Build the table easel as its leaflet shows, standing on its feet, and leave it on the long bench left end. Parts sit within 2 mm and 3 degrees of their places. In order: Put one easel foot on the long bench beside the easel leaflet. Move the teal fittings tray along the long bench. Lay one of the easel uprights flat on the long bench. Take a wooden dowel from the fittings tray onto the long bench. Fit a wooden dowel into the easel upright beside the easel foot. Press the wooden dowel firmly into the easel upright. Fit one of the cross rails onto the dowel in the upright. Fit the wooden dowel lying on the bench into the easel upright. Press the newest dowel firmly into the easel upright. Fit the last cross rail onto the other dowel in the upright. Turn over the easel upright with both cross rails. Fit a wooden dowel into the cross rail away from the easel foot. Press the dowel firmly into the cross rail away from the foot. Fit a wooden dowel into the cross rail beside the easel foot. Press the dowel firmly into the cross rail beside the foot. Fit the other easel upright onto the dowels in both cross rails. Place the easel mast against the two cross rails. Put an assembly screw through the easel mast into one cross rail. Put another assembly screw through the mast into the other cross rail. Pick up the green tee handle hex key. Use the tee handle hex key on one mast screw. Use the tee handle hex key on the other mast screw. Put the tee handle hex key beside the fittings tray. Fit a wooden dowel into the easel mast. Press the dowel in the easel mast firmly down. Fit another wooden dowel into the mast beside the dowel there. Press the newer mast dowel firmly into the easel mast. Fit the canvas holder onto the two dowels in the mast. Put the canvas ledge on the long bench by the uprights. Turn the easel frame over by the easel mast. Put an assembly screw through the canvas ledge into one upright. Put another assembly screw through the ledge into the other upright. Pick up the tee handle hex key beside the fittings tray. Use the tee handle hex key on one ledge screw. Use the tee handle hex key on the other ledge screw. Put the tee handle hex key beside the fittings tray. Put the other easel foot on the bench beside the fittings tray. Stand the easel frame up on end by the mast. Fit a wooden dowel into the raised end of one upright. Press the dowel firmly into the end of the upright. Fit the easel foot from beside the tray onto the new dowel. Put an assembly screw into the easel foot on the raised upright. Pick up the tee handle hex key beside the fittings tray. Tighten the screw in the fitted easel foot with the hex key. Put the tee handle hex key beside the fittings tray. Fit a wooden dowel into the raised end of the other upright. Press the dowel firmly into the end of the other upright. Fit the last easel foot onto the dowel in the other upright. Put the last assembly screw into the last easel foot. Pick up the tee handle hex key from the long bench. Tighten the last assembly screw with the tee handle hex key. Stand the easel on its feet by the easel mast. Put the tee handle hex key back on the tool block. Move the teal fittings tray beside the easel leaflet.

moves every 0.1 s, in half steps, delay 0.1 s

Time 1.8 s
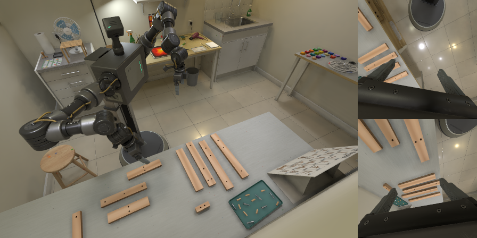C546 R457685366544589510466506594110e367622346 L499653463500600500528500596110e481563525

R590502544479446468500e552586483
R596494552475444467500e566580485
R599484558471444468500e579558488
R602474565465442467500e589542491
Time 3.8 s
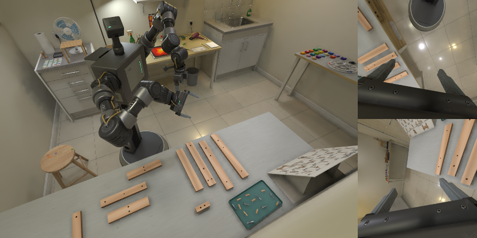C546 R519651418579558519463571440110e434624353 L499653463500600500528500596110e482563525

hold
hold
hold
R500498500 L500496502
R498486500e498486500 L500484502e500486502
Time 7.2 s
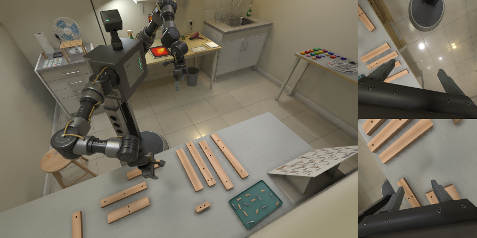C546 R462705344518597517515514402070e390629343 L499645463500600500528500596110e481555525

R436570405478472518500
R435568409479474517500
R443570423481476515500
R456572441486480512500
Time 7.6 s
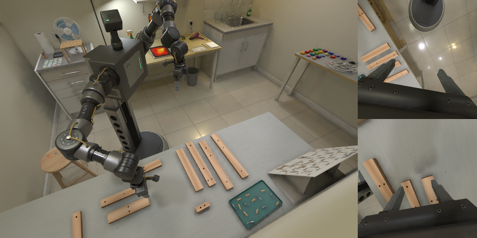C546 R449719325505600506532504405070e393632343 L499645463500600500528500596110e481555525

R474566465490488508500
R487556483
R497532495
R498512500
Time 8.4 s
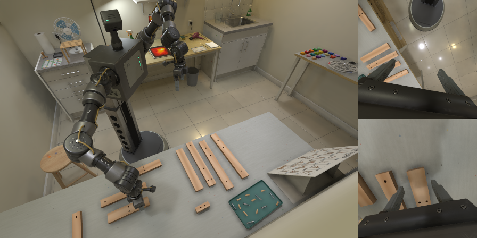C546 R444732319500600500539501408070e395636343 L499645463500600500528500596110e481555525

R499526496
R499536496
R500538498
R500532500
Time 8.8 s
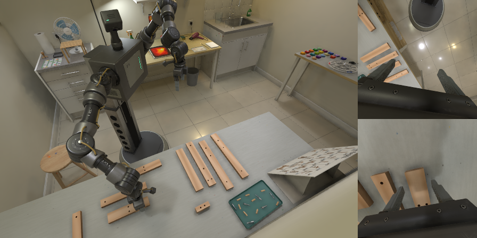C546 R443737318500600501539501408070e397639344 L499645463500600500528500596110e481555525

R502518498
R502508500498498500500
hold
hold
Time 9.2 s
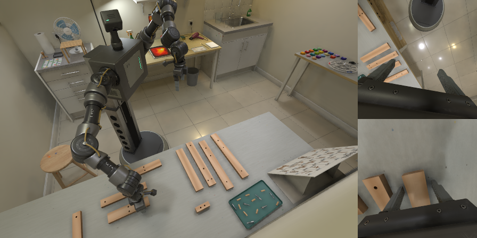C546 R444741318500600500540500408070e398640344 L499645463500600500528500596110e481555525

hold
R500500500500500500460 L500500500500500500460
R500500500500500500460 L500500500500500500460
R500498500500500500460 L500500502500500500460
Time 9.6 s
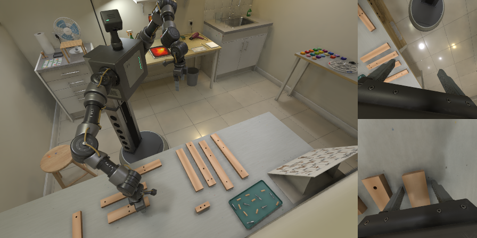C546 R444741318500600500540500408069e398640344 L499645463500600500528500596103e481555525

R500498500500500500460 L500500502500500500472
R500498500500500500460
R500500502500500500490
R500492502500500500490 L500500502498494500500
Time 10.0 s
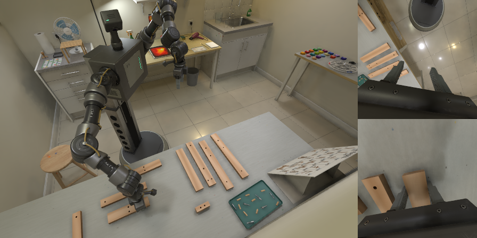C546 R444741318500600500540500408047e398640344 L499645463500600500528500596068e481555525

R500480500500500500490 L502502502496484501500
R506462509502500498500 L505504505491468505500
R515448527507500497500e489470496 L509508508484448507500
R529440552514498492500 L508512510482432511500
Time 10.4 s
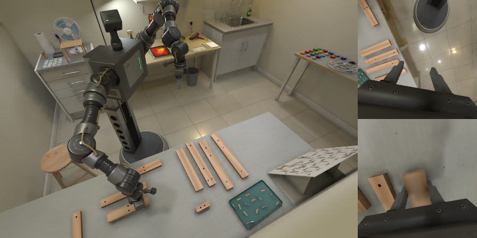C546 R445735320501600502540501408047e396637343 L500646463498600494508506600068e487557530

R542438581522496490500 L508514510481422515500
R553442601529494487500 L508516510480420519500
R556444607529494487500 L508514510480420523500
R558444610529494487500 L508514510481420525500
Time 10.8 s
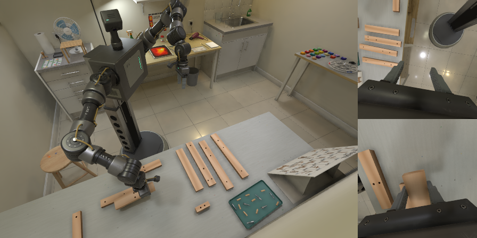C546 R454723338509598518543512411047e394633343 L502649465493597479454516587068e499564543

R558444610529494487500 L510514510483422529500
R557444612531492485500 L510514510484422532500
R555444613531492485500 L510514510485424536500
R555444611531494485500 L508514510487426538500e536552561
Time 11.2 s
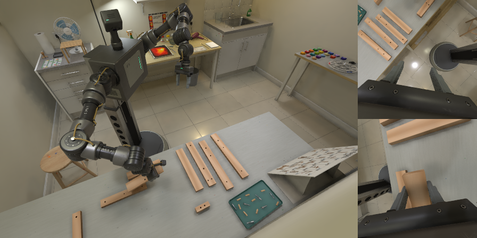C546 R466712359517591538549525417047e395633343 L504652467489592463413509549068e509574555

R556444607529494485500 L508512510486426542500e532554561
R556444606529494485500 L509510508488428545500e528556560
R556442607529494485500e522502502 L510510510488430547500e526560559
R556440609531494485500e524504502 L508512510489432549500
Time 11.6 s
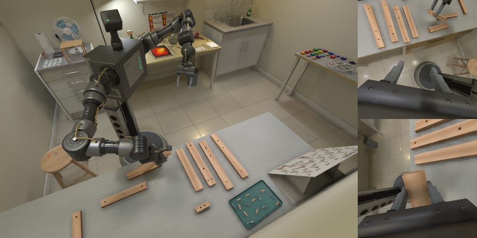C546 R476702380524580555555535424047e398633343 L506654469484584449402483502068e514585567

R558438610531494485500e530508503 L508512510491432553500
R556438607529494485500e534512504 L508512512492436555500
R558436606529494485500 L508510512492438557500
R556436606529494485500 L508508510491442559500
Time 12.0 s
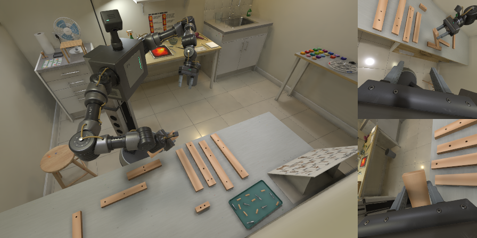C546 R486691399528567569561543433047e403634344 L507656471481576437419452467068e517595576

R556438609531494485500 L510510510493442564500
R555440611531494485500 L510510510494446566500
R555440611531494485500 L508512510494448568500
R556438609529494485500 L508510510496450568500
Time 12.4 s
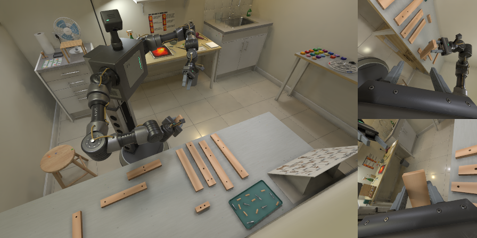C546 R498677423531546583569549447047e415641347 L509659473477561424472421445068e518612588

R554438605529494485500 L510512512496454570500e492560543
R553438603529494485500 L508510512497456573500e493556541
R553438603529496485500 L508512512497460575500e491558537
R555440603531496485500 L508510512497462577500
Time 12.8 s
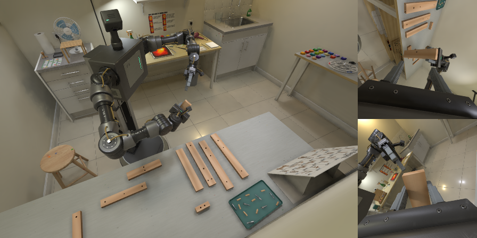C546 R507667441531529591575551458047e424646351 L511661475475549417523419446068e517620594

R555442603531494485500 L510510512498466579500
R552442597529494485500 L512508512498468579500
R546448583524496488500 L512510512498472579500
R533460563518498491500 L510510514498476581500
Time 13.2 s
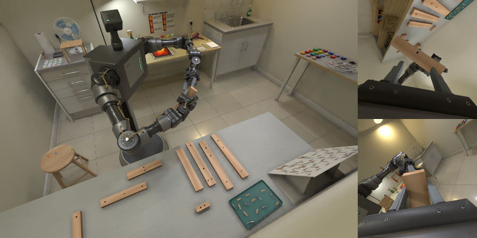C546 R518656461529508596582550472047e439655361 L513663477473534410572445458068e514632601

R520476536511500494500 L510508514499478583500e480552523
R508488514 L510508514499482583500e480548519
R502496502 L508508510499486583500
R500498500 L508508510499488583500
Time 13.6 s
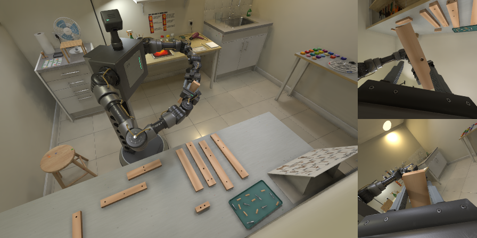C546 R521651467528500596584549475047e446658368 L515665480472515405596501472068e509646605

L508508512500492579500
L508508514500496567500
L505506509499498549500
L503502505499498528500
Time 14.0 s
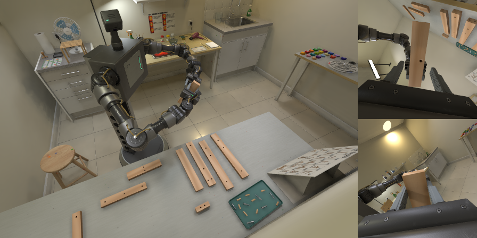C546 R521651468528500596584549475047e446658368 L517666482472502404586545476068e506654607

L500500500500500512500
hold
hold
hold
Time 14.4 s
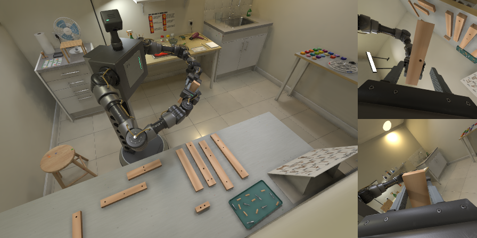C546 R521651468528500596584549475047e446658368 L517666482472500404584549475068e505655607

B500500501
B500500508
B500500523
L499500504 B500500539
R501498508 B500500553
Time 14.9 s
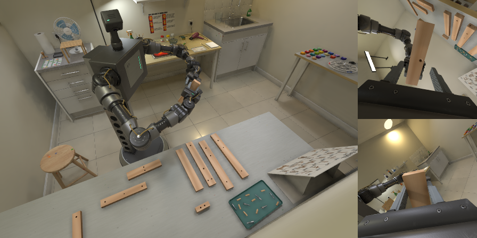C546 R523651473524500597585549479047e450658369 L518666487476500403585549479068e502655610

B500500562
L499500504 B500500568
B500500570
B500500567
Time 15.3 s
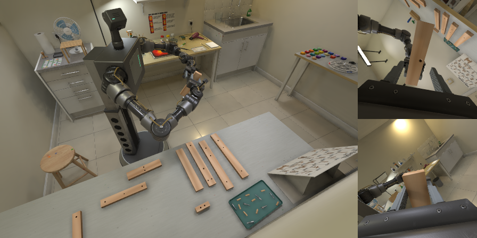C546 R527651503502500600587549498047e480658387 L519666516498500400587549498068e475655633

B500500559
B500500550
B500500536
R501500496 B500500521
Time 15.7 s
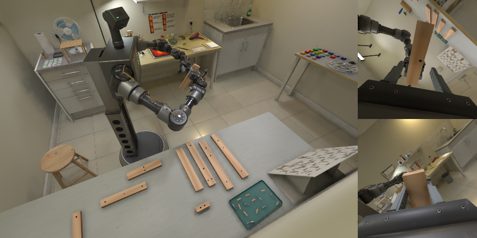C546 R525651522488500599587549510047e494658399 L516666534512500401586549511068e457655642

L501500494 B501500507
R501500494 B505500499
B512500498
B519500499
